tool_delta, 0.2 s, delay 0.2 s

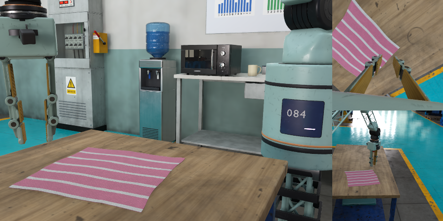R -290 167 664, 2 100 2, -95 2 -30, 44. Camera 1026, 0 18 98, 100 0 0

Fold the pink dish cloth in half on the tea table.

R557536531497501484500
